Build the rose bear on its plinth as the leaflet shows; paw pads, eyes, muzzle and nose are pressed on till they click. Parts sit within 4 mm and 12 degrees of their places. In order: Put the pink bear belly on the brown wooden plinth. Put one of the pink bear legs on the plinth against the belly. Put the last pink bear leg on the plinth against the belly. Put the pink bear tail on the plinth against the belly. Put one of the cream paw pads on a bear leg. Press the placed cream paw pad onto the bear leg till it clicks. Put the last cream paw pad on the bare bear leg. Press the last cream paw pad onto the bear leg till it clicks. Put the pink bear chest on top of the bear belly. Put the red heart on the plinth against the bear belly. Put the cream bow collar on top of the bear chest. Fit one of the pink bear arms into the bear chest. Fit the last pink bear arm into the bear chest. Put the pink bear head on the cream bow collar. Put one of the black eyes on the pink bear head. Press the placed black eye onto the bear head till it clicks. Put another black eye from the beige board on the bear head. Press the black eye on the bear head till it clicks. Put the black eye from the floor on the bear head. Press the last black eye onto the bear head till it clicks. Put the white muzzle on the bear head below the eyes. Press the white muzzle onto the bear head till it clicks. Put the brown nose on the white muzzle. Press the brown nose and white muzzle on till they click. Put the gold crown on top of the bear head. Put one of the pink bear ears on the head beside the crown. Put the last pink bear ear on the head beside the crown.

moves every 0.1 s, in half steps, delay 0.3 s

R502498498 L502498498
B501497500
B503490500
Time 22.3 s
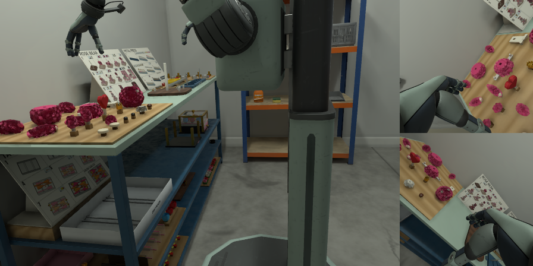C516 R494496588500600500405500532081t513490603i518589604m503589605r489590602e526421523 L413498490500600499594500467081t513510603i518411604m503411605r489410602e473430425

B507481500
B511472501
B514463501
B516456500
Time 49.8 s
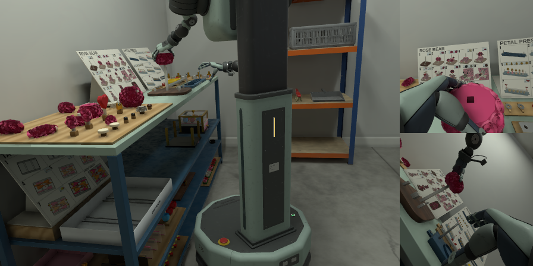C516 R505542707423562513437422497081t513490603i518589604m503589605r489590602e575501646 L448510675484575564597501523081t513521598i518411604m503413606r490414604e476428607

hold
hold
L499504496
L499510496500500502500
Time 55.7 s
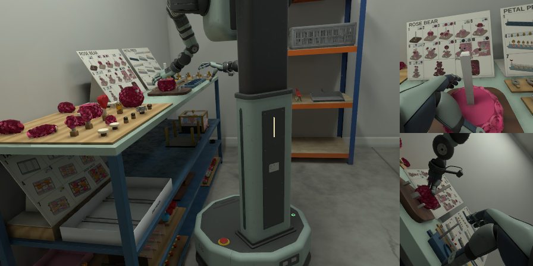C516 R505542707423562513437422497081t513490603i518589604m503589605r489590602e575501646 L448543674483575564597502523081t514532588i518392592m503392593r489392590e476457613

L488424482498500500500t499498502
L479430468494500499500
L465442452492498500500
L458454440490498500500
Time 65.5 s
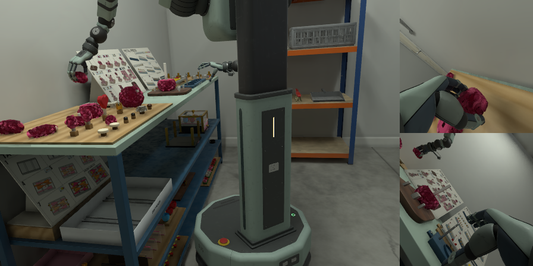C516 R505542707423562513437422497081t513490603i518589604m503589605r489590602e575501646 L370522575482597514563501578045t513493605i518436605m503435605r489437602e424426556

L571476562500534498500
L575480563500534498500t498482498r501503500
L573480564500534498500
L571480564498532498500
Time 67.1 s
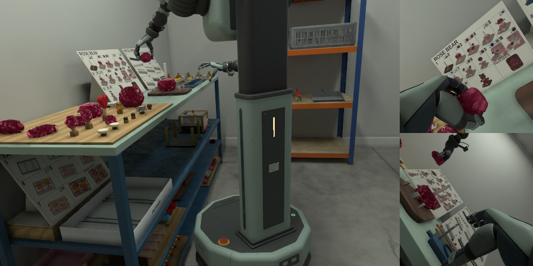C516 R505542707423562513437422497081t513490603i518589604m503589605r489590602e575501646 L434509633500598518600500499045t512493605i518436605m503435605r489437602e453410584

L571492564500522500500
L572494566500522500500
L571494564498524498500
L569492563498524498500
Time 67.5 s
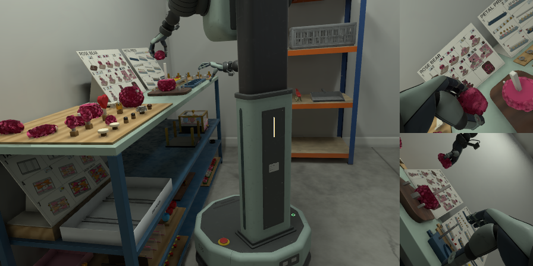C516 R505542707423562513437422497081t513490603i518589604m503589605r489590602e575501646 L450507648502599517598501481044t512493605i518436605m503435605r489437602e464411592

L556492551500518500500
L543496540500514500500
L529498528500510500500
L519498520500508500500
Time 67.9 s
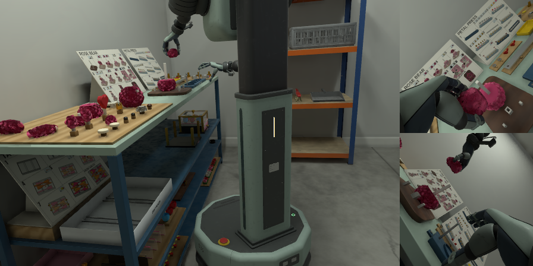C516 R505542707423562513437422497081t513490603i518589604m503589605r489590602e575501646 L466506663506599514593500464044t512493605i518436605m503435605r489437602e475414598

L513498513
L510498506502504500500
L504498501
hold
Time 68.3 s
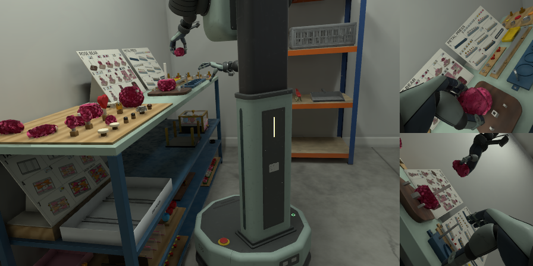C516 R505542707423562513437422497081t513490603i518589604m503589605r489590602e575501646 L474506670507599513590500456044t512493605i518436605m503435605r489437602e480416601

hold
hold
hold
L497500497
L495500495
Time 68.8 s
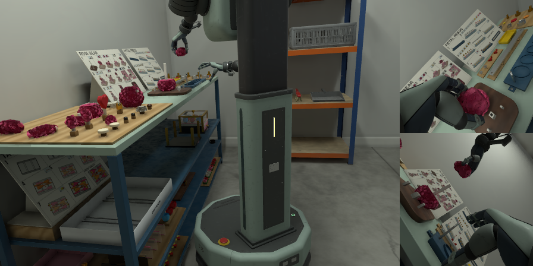C516 R505542707423562513437422497081t513490603i518589604m503589605r489590602e575501646 L475506672507599514589500454044t512493605i518436605m503435605r489437602e481417601

L495500495
hold
hold
L500500498500504500500
L502504498500508500500
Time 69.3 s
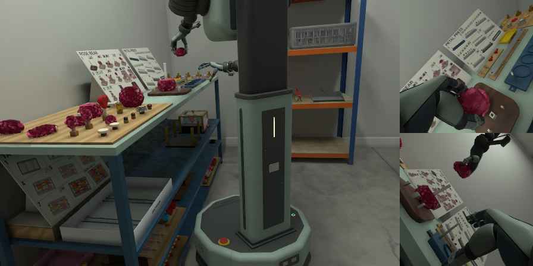C516 R505542707423562513437422497081t513490603i518589604m503589605r489590602e575501646 L474506672507599514589500454044t512493605i518436605m503435605r489437602e480417601

L502506498500512502500
L500506500500516502500
L501508504502522502500
L501514504502528502500
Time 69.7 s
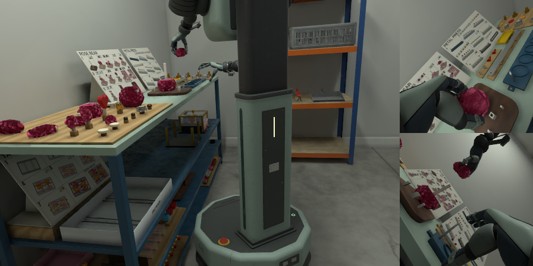C516 R505542707423562513437422497081t513490603i518589604m503589605r489590602e575501646 L475507672507599513587500451044t512493605i518436605m503435605r489437602e480417601

L501516504502532502500
L501516506502534502500t502482498
L501518506502534502500
L501518506502534500500
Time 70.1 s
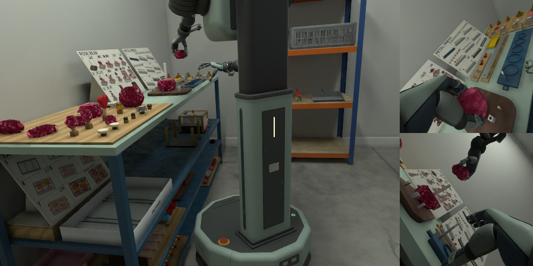C516 R505542707423562513437422497081t513490603i518589604m503589605r489590602e575501646 L475509673508599513576502435044t512493605i518436605m503435605r489437602e477417601

L501516506502534500500
L499516506502534502500
L499516506502534502500
L502516508504534501500t499482498
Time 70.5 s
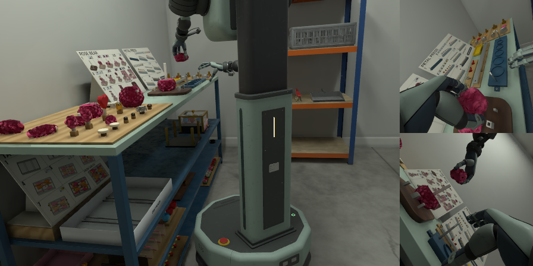C516 R505542707423562513437422497081t513490603i518589604m503589605r489590602e575501646 L476514675510599512557504418044t514493605i518436605m503435605r489438602e471418600

L502516508502534502500
L504516507502534502500
L503518505502532502500
L501516506502532502500
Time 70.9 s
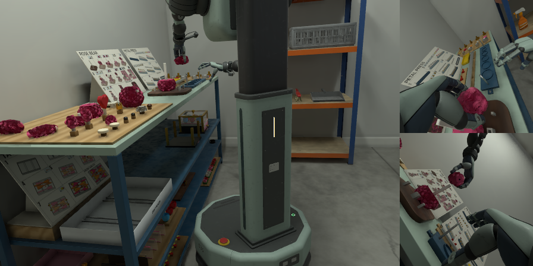C516 R505542707423562513437422497081t513490603i518589604m503589605r489590602e575501646 L476518677512599511533506406044t513493605i518436605m503435605r489438602e466421600

L501516506502534502500
L501516504502534502500
L500522502502530502500
L498532502502526500500
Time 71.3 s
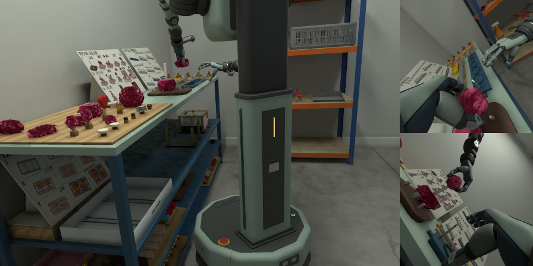C516 R505542707423562513437422497081t513490603i518589604m503589605r489590602e576501646 L477522679513599509508508401044t513493605i518436605m503435605r489437602e462425601

L497548505502520500500
L493560504502510500500
L494560501500504500500
L494552499
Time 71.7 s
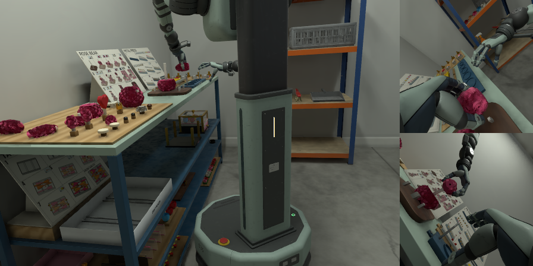C516 R505542707423562513437422497081t513490603i518589604m503589605r489590602e576501646 L476528680514599507486509401044t513493605i518436605m503435605r489437602e458432603

L496538499
L498526498
L497514497t498482498
L497508497
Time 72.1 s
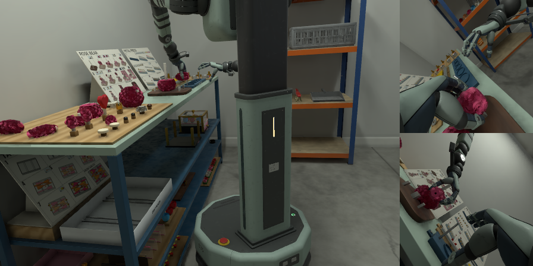C516 R505542707423562513437422497081t513490603i518589604m503589605r489590602e576501646 L475541681514599506482509402044t513493605i518436605m503435605r489437602e457443606

hold
hold
hold
hold
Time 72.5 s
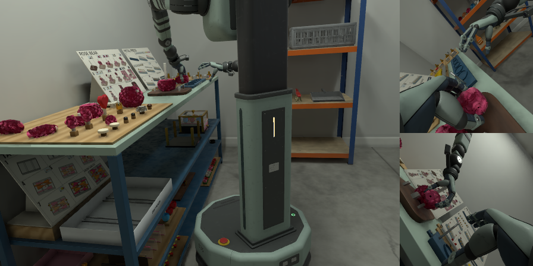C516 R505542707423562513437422497081t513490603i518589604m503589605r489590602e576501646 L474544681514599507482509402044t512493605i518436605m503435605r489437602e457447606

hold
L502498498
hold
hold
L500498498
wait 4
L500500498498502500500t501482498
L500500500496502501500
hold
L500500498498500500500
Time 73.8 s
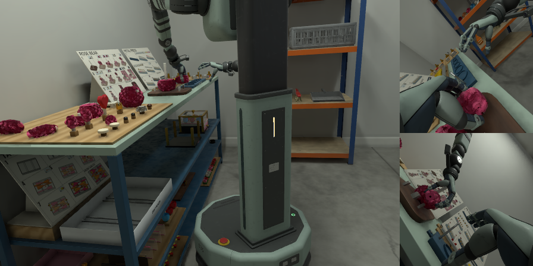C516 R505542707423562513437422497081t513490603i518589604m503589605r489590602e576501646 L475544681514599507482509402044t512493605i518436605m503435605r489437602e457447607

L500500498
L500500498498500500500
L500500498498500500500
L500500498498500500500
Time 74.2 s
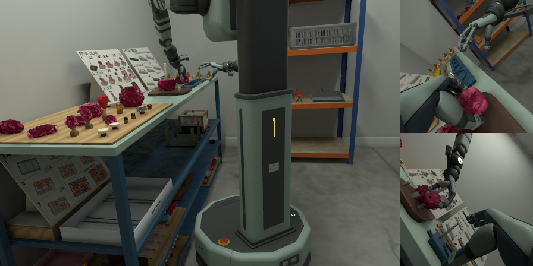C516 R505542707423562513437422497081t513490603i518589604m503589605r489590602e576501646 L475545681513599504482507402044t512493605i518436605m503435605r489437602e458448607

L500500498498500500500
L500500498498502500500
L500500498496502499500
hold
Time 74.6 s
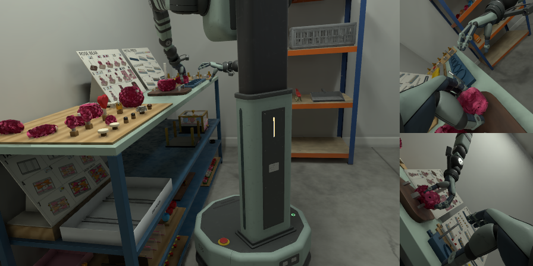C516 R505542707423562513437422497081t513490603i518589604m503589605r489590602e576501646 L474545681513599502482505402044t512493605i518436605m503435605r489437602e459448607

L500500498
L500502498
L500504498
L500506498
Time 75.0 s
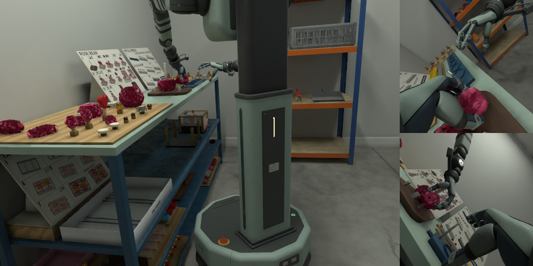C516 R505542707423562513437422497081t513490603i518589604m503589605r489590602e576501646 L474545682513599500481502402044t512493605i518436605m503435605r489437602e459449607

L500506498
L501506496
L501508496
L501510496
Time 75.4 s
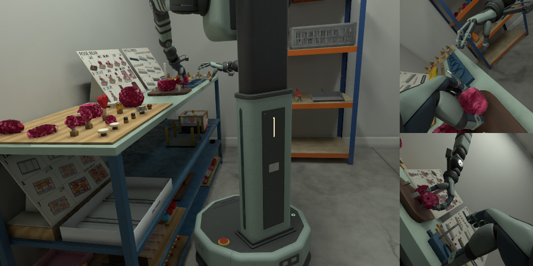C516 R505542707423562513437422497081t513490603i518589604m503589605r489590602e576501646 L474547682513599500481503402044t512493605i518436605m503435605r489437602e459450608

L499508496498500500500
hold
hold
hold
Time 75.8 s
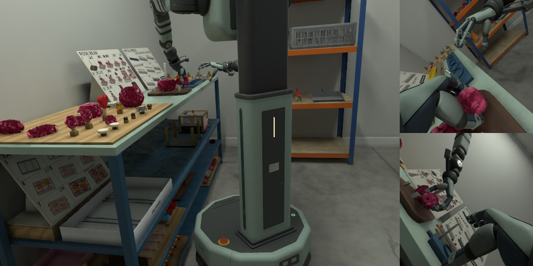C516 R505542707423562513437422497081t513490603i518589604m503589605r489590602e576501646 L475548682513599500481502402042t513491604i518437605m503436605r489438602e459451608

L499498496
L500496498
L500494498
hold
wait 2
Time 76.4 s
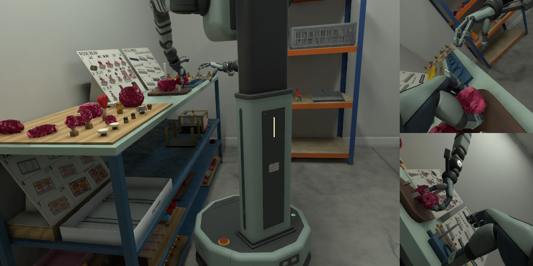C516 R505542707423562513437422497081t513490603i518589604m503589605r489590602e576501646 L474548682513599499481502402042t513491604i518438605m503436605r489438602e459451608

L501496496502500498500
L503494495503500497500
hold
L505498495
hold
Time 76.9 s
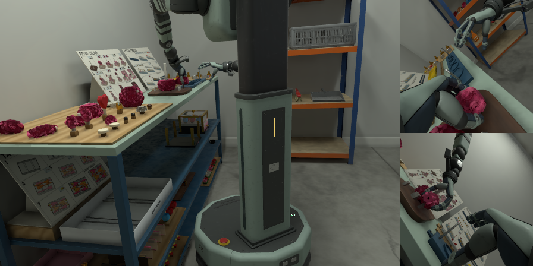C516 R505542707423562513437422497081t513490603i518589604m503589605r489590602e576501646 L475547681514599500481502402042t513491604i518438605m503436605r489438602e459451608

L502500498t499483498i499508499m501504500
hold
hold
hold
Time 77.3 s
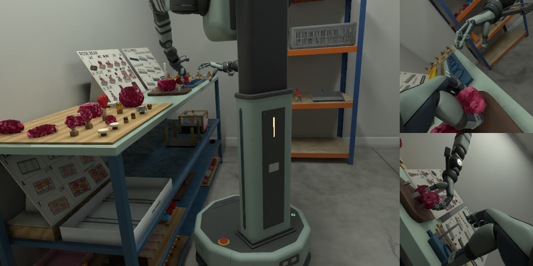C516 R505542707423562513437422497081t513490603i518589604m503589605r489590602e576501646 L475547681514599501481504402042t513491604i518438605m503436605r489438602e459450608

hold
L502500498
L502502498
L502502498
L500502498
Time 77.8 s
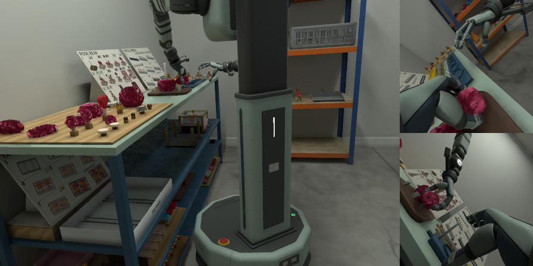C516 R505542707423562513437422497081t513490603i518589604m503589605r489590602e576501646 L475547681514599501481503402042t512491604i517438605m504436605r489438602e459451608

L499502496
L499502496
L498502498
hold
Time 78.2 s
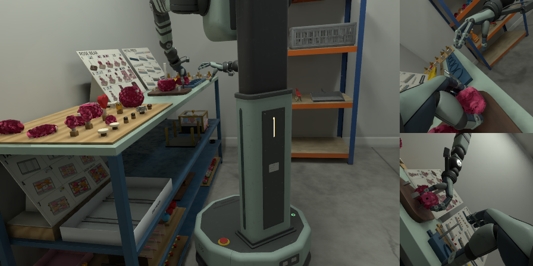C516 R505542707423562513437422497081t513490603i518589604m503589605r489590602e576501646 L475548681514599501481503402042t512491604i517438605m504436605r489438602e459451608

hold
hold
L500502498
L500506498
L502508498
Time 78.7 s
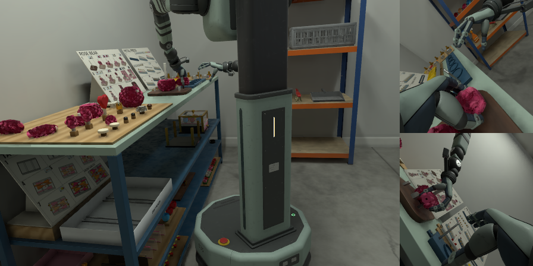C516 R505542707423562513437422497081t513490603i518589604m503589605r489590602e576501646 L475549681514599501481503402042t512491604i517438605m504436605r489438602e459452608

L502508498
L502508498
L499508496
L500508498
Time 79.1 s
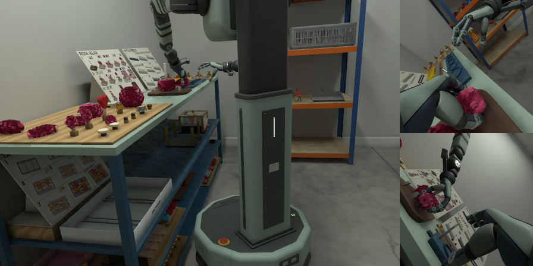C516 R505542707423562513437422497081t513490603i518589604m503589605r489590602e576501646 L475550682514599501481503402042t512491604i517438605m504436605r489438602e459453608

L500508498
L502506498t501483498m500504499
L500504498
hold
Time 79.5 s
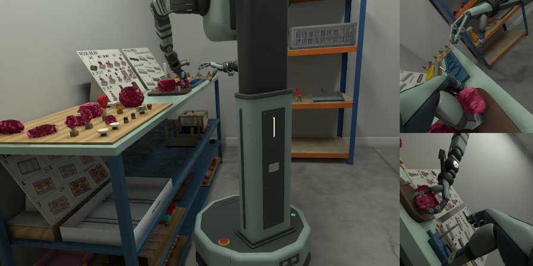C516 R505542707423562513437422497081t513490603i518589604m503589605r489590602e576501646 L475553682514599501481503402042t512491604i517438605m504436605r489438602e459455608

hold
Lt501487499i500506499m500503499r500502500
Lt500496500i500502500m500501500r500501500
Lt500501500i500499500m500499500r500499500
hold
Li500499500m500499500r500499500
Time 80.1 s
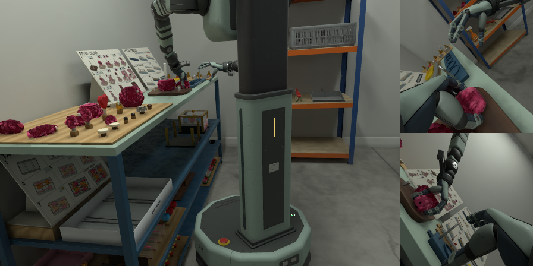C516 R505542707423562513437422497081t513490603i518589604m503589605r489590602e576501646 L475553682514599501481503402042t512491604i517438605m503436605r489438602e459457608

Lt500501500i500499500m500499500r500498500
Lt500503500i500497500m500497500r500496500
Lt500506500i500492500m500492500r500491500
Lt500506500i500489500m500490500r500489500
Lt500503500r500491500
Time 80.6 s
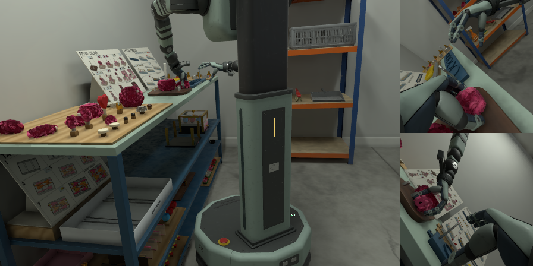C516 R505542707423562513437422497081t513490603i518589604m503589605r489590602e576501646 L475554682514599501481503402046t512494604i517436605m503435605r489436602e459457608

Lt500499500
hold
hold
hold
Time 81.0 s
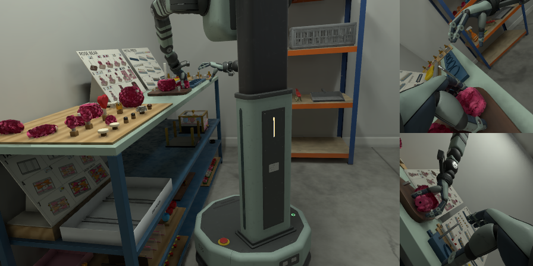C516 R505542707423562513437422497081t513490603i518589604m503589605r489590602e576501646 L475554682514599501481503402061t512499605i517425605m503425605r489425602e460457608

L501488496
L503478495
L505466495
L505456495e490470494
L505438497e490456490
L505424493502498500500e495440489
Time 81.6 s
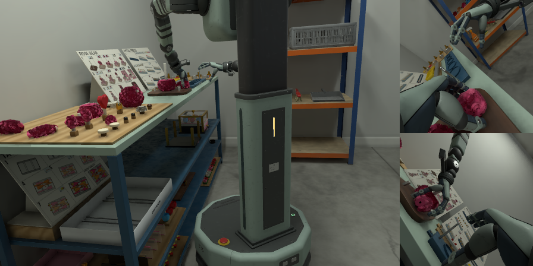C516 R505542707423562513437422497081t513490603i518589604m503589605r489590602e576501646 L476551681514599501481504402060t512498605i517425605m503424605r489424602e459454608

L498420480502494500500e494428481
L490424463502488500500
L482432447503480497500
L473442432505474497500
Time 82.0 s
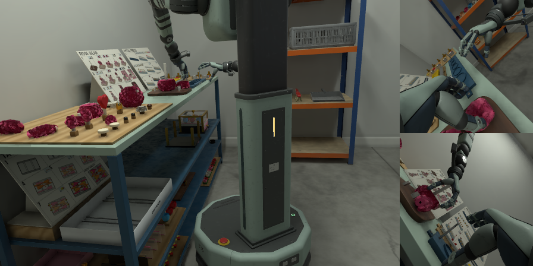C516 R505542707423562513437422497081t513490603i518589604m503589605r489590602e575501646 L477538681514599502481504402060t512497605i517425605m503424605r489424602e458443606

L467450423506472499500
L466454421506470499500
L465458424506468499500
L461464427506468499500
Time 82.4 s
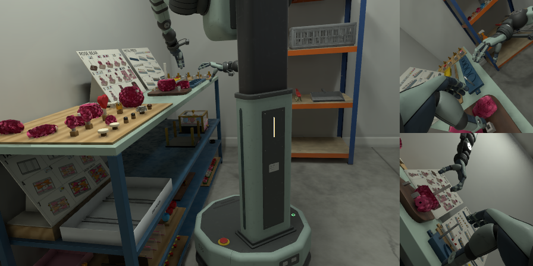C516 R505542707423562513437422497081t513490603i518589604m503589605r489590602e575501646 L473524670515599507496508400060t512497605i517425605m503424605r489424602e454425597

L456468430504468499500
L451472435504468499500
L447476438502468500500
L444482443502466502500
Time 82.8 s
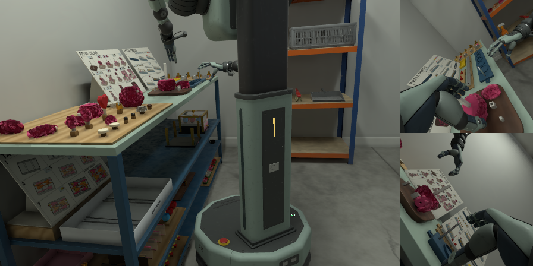C516 R505542707423562513437422497081t513490603i518589604m503589605r489590602e575501646 L465514654513598515520513403060t512497605i517425605m503424605r489424602e449413584

L439490448502466502500
L434496451502466500500
L432498449500464500500
L434498449500464500500
